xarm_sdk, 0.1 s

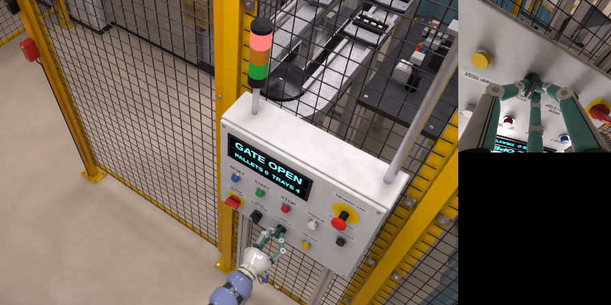R 842 370 1102, 70 71 0, -71 70 4, 5, tips 0 -17 146, 6 5 146, -5 5 146. Camera 579 -243 2390, 10 59 -80, 99 -16 1
arm.set_servo_cartesian([841.7, 369.5, 1101.9, 90.9, 87.9, 136.2])
arm.set_gripper_position(27)
arm.move_thumb(0.0, -16.7, 145.8)
arm.move_index(5.8, 4.6, 146.0)
arm.move_middle(-4.8, 4.8, 146.1)

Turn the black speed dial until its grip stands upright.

arm.set_servo_cartesian([842.5, 368.0, 1102.2, -49.3, 89.9, -4.5])
arm.set_gripper_position(41)
arm.move_thumb(0.0, -1.9, 137.7)
arm.move_index(-14.0, -8.1, 131.1)
arm.move_middle(14.9, -8.3, 130.9)
